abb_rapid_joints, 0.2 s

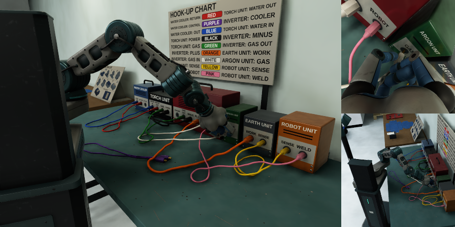R joints 28 96 55 84 -36 9 51, 69 -640 63, 26 -65 -71, -93 -37 0, 12, tips 0 -13 157, -12 0 129, 0 17 157, 24 0 97. Torso joints 597. Base. Camera -663 -192 391, 92 -28 -28, -30 -95 -2
MoveAbsJ [27.8,95.5,54.9,84.1,-35.8,9.3,51.0], vmax, fine, tool0;
g_MoveTo 11.5;
Set_thumb [0.0,-13.1,157.2];
Set_index [-12.3,0.0,128.7];
Set_middle [0.0,17.4,156.9];
Set_ring [23.6,0.0,96.9];
Set_torso [597.5];
Set_base [0.0,0.0,0.0];

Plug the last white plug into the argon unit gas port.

MoveAbsJ [27.9,95.5,54.9,84.1,-35.8,9.4,50.9], vmax, fine, tool0;
g_MoveTo 0.0;
Set_thumb [0.0,-3.8,152.4];
Set_index [-12.8,0.0,128.3];
Set_middle [0.0,5.7,151.2];
Set_ring [24.0,0.0,98.7];
